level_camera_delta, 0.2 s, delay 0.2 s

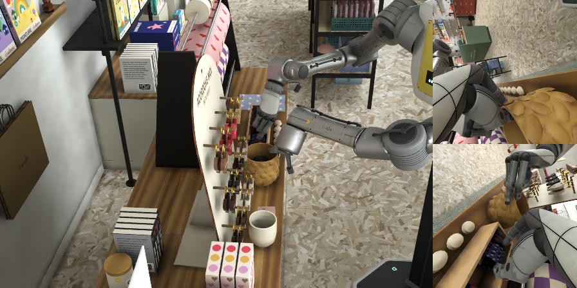R 92 1057 1607, -42 91 4, -11 0 -99, 24, tips 14 22 134, 16 79 135, 6 47 80, -11 44 71. L 131 1047 1483, -58 58 57, -77 -17 -62, 0, tips 17 -39 134, 18 -55 135, 7 -49 68, -12 -47 60. Camera 1140, -3 56 82, 100 6 0

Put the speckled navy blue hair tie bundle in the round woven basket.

R501516499500500500501t500499500i500501500m500500500r500500500 L500500500500500500501t501486496i501509497m500500500r500500500
